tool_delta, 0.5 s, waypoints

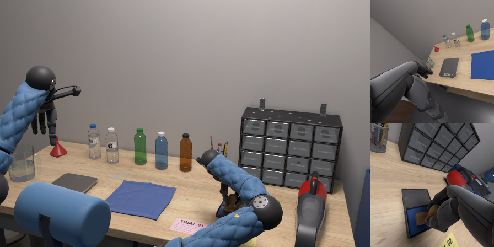R 181 704 1177, 0 100 0, 90 0 44, 15, tips 17 29 123, 25 60 124, 6 60 126, -13 53 121. L -406 394 1027, 0 100 0, 47 0 -89, 96, tips 17 13 122, 29 -106 123, 6 -107 125, -18 -107 121. Camera 765, 0 32 95, 100 -1 0

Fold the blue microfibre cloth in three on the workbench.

R500500500500500500538t500482500i502520500m500521498r498527500 L500500500500500500500
